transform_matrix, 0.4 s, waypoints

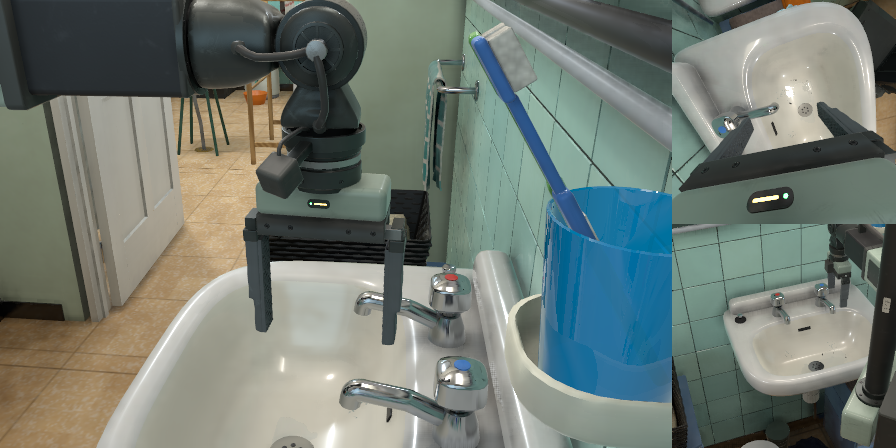R 484 453 188, 0 0 -100, -76 -66 0, 110. Camera 879 150 508, -72 57 -40, 62 78 0
matrix: 0.656 -0.755 0.002 0.484 -0.755 -0.656 -0.003 0.453 0.003 0.000 -1.000 0.188; gripper: 0.110

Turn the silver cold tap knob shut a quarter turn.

matrix: 0.656 -0.755 0.001 0.484 -0.755 -0.656 -0.003 0.453 0.003 0.001 -1.000 0.236
